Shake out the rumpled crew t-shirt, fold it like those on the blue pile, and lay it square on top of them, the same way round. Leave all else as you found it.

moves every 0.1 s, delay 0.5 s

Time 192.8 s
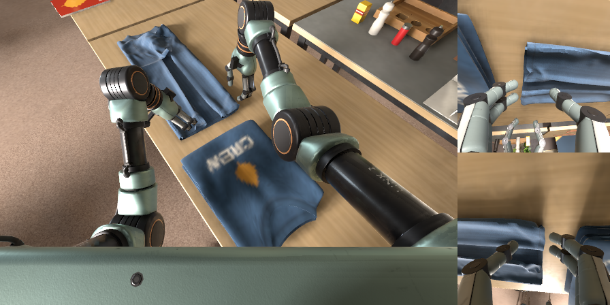C561 R506632384484599503557511419049t500466646i512532647m488533647e534584305 L465632355531587538436489576050t500534646i512467647m488467647e450624267 E500560

R499512496501500501500 L501512499498501501500
R499510497 L500509499
R499509498 L500508499499500500500
R500507498 L500508499
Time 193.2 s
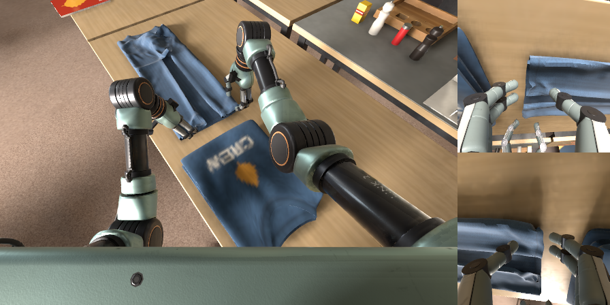C561 R505642381482598504557513419049t500466646i512532647m488533647e534590302 L465641354530589533438492578050t500534646i512467647m488467647e449626264 E500560

R500506498 L500507499
R500505498 L501505499
R500506498i500501500 L501504500
hold
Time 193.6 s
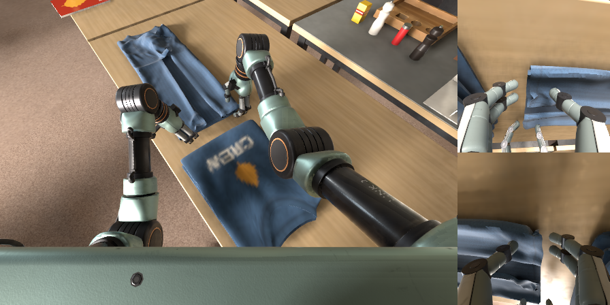C561 R504648380480598504557515419049t500466646i512532647m488533647e534592300 L464647354529591530439493579050t500534646i512467647m488467647e449626263 E500560

L500504501i500498501
Ri500503502
Li500498501
Rt500502500i500500502m500498500 Lt500497500i500501501m500502500
